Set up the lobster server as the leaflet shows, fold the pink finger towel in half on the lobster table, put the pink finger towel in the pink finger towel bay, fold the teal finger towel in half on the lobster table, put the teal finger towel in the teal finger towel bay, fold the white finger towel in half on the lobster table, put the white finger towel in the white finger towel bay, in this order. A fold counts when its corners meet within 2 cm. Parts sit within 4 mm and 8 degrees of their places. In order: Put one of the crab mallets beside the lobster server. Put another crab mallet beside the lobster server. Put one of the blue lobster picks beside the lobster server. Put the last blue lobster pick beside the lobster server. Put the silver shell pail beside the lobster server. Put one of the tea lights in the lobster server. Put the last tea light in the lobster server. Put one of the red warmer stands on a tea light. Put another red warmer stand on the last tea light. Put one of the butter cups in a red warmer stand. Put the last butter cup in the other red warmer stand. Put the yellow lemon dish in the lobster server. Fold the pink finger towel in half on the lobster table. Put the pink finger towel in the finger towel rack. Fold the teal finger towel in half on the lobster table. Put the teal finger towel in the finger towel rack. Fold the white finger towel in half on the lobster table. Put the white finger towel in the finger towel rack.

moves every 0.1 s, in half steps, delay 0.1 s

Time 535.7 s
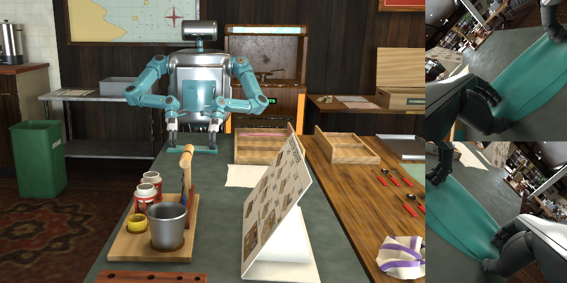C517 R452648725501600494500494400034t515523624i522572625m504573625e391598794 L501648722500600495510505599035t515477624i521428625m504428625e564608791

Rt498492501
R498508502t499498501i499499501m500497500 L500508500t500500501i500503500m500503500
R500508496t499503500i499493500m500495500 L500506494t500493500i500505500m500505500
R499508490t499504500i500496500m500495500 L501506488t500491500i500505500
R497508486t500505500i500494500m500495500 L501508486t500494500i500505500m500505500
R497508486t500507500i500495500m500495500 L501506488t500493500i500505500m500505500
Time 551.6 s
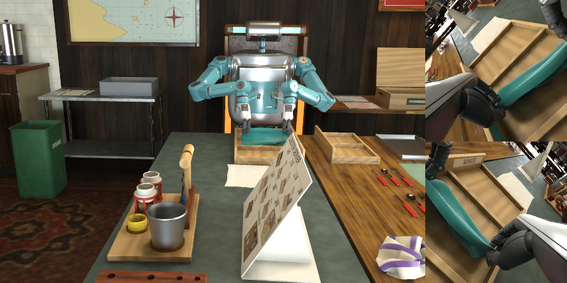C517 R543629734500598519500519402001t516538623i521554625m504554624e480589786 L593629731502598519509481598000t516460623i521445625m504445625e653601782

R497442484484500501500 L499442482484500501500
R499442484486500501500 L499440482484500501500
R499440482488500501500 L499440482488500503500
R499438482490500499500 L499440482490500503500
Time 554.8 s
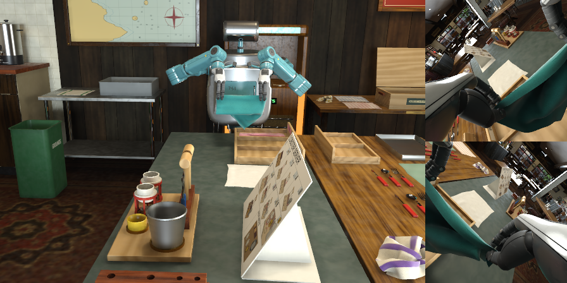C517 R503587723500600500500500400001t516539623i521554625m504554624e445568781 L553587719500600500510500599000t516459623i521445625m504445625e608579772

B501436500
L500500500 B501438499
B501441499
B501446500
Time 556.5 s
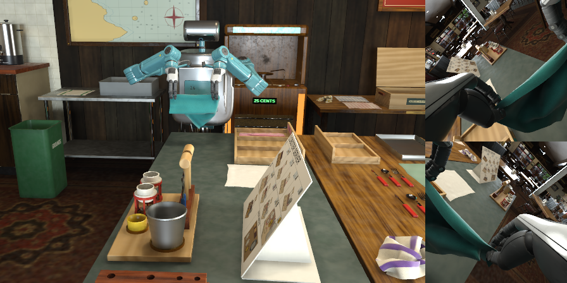C517 R454587725500600500500500400001t516538623i521554625m504554624e396568783 L503587721500600500510500599000t516460623i521445625m504445625e559579774

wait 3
R499510490 L499510490
R497520480 L497520480
R494532466 L494534468
R492542458 L494542460
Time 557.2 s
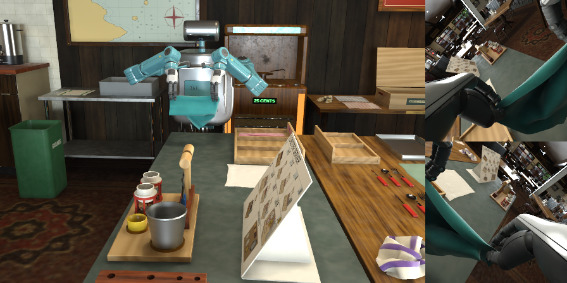C517 R453589722500600501500501400001t516538623i521554625m504554624e396569783 L503589718500600500510500599000t516459623i521445625m504445625e558580774

R494550462 L494552462
R497556472 L497556472
R497562490 L499560490
R498562506 L500562508
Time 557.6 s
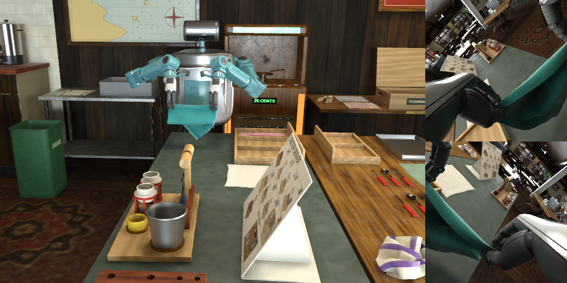C517 R452601715500600501500501400001t516539623i521554625m504554624e397575783 L502601712500600501510499599000t516459623i521445625m504445625e557585775

R501560518 L501562518
R501560524 L501560524
R501560528e481530517 L501558528
R502558532e481528517 L502558532
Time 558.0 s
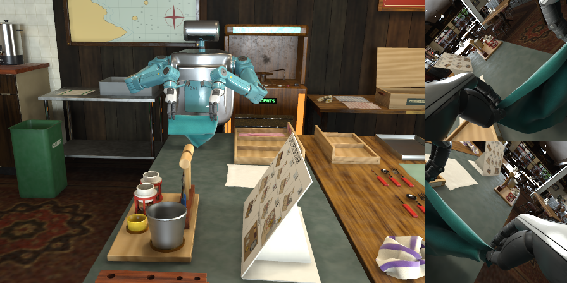C517 R452614719500600500500500400001t516539623i521554625m504554624e394582786 L502614716500600500510500599000t516459623i521445625m504445625e561594780

R502556532e483530519 L502558532
R502558532e485532519 L502558532
R502556532e487530519 L502556532
R502556534e487530521 L502554534
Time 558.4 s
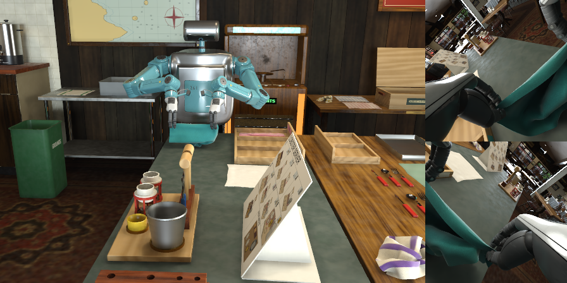C517 R453626726500600500500500400001t516539623i521554625m504554624e391589790 L502626722500600500510500599000t516459623i521445625m504445625e564602785

R502554536e487528521 L502552534
R502554536 L504554536
R502548532 L502550532
R501542528 L501542528
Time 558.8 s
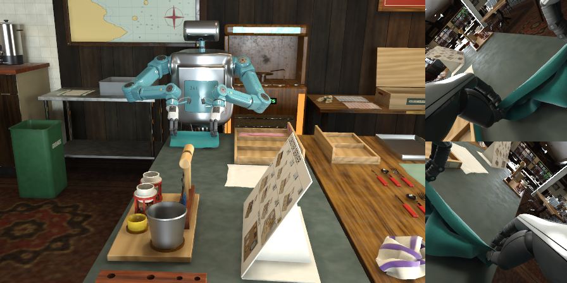C517 R453637733500600500500500400001t516539623i521554625m504554624e389595794 L503637730500600500510500599000t516459623i522445625m504445625e567608791

R501536524 L501536524e513512515
R501528520 L501530520
R501522514 L501520514
R501516510 L501514510
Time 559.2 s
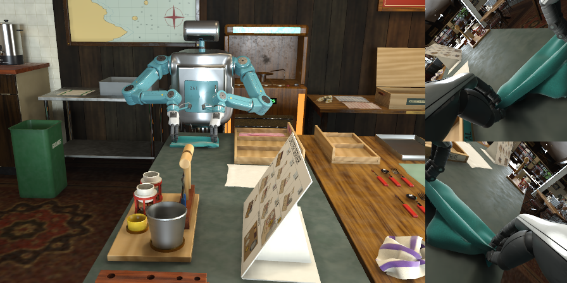C517 R454644738500600500500500400001t516539623i521554625m504554624e388598797 L503645735500600500510500599000t516459623i521445625m504445625e569610794

L500508504
hold
hold
hold
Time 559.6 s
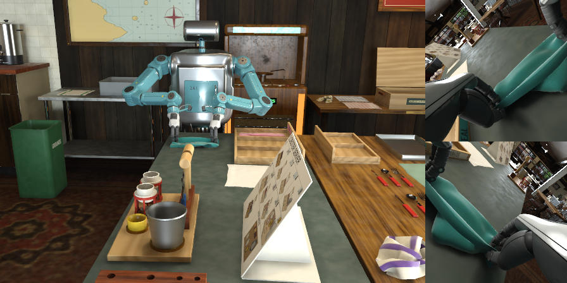C517 R454646739500600500500500400001t516538623i521554625m504554624e388599797 L503646735500600500510500599000t516459623i521445625m504445625e570611794

hold
R500502500
Rt500505498i499497498m500501500
Rt499495500i500506500m500508501
Rt499489501i500512501m500512501
Rt499487502i500513501m500511501
Rt500491501
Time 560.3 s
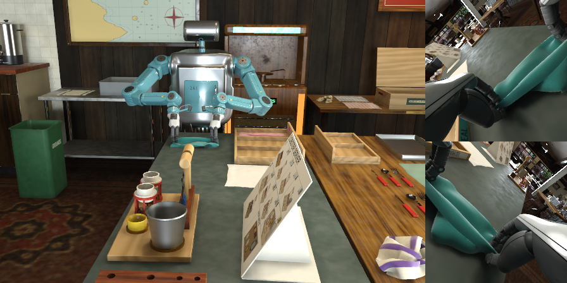C517 R454646739500600500500500400020t515530624i521564626m504565625e388599797 L503646735500600500510500599000t516459623i521445625m504445625e570611794

Rt500496500i500503500
Rt500499500
hold
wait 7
R500494496
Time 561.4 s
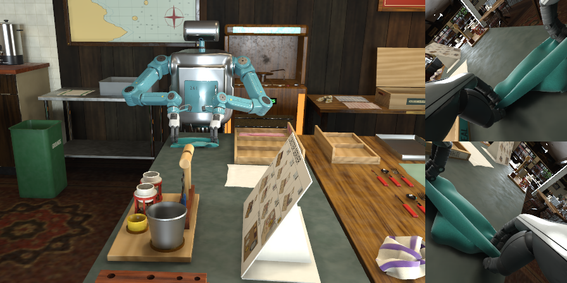C517 R454646739500600500500500400026t515526624i521567625m504568626e388599797 L503646735500600500510500599000t516459623i521445625m504445625e570611794

R500490492
R500492494
hold
hold
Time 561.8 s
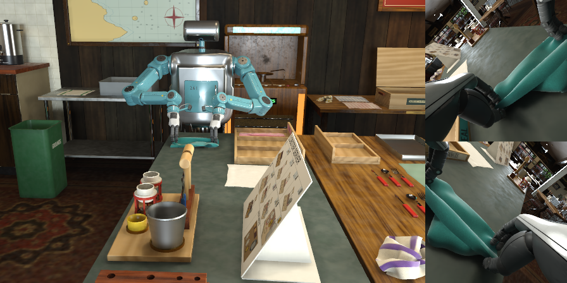C517 R454644738500600500500500400026t515526624i521567625m504568626e388598797 L503646735500600500510500599000t516459623i521445625m504445625e570611794

Rt500503500i500497500m500497500
Rt500506500i500495500m500494500
Ri500494500
Rt500505500i500494500m500494500
Rt500505500i500494500m500494500
